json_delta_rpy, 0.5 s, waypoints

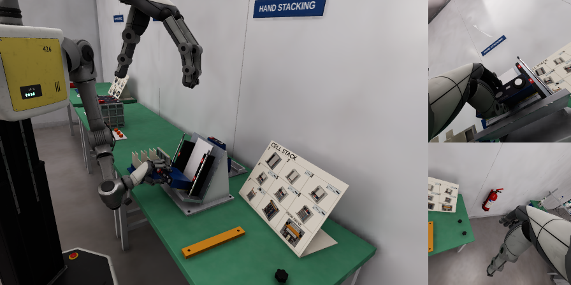R 697 -306 624, 0 0 -100, 100 0 0, 104, tips 9 -10 133, 25 112 135, 7 113 135, -11 113 131. L 497 186 133, 62 68 -39, -23 -32 -92, 33, tips 14 -24 134, 26 -73 135, 6 -74 135, -11 -75 132. Base. Camera 886 -698 682, -20 91 -38, 97 24 7

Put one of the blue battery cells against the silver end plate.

{"right": {"position": {"x": -0.3, "y": 0.2, "z": 0.1}, "rotation": {"roll": 0.0, "pitch": -0.1, "yaw": 0.0}}, "left": {"position": {"x": 1.0, "y": 1.6, "z": -0.4}, "rotation": {"roll": 0.4, "pitch": -0.3, "yaw": -0.1}, "grip": 0.17, "thumb": {"thumb_x": 6.0, "thumb_y": -43.0, "thumb_z": -18.0}, "index": {"index_x": -4.0, "index_y": 23.1, "index_z": -9.0}, "middle": {"middle_x": -0.2, "middle_y": 10.3, "middle_z": -3.7}, "ring": {"ring_x": 0.0, "ring_y": 5.0, "ring_z": -2.1}}, "base": {"forward": 0.0, "left": 0.1, "turn_left": 0.0}}
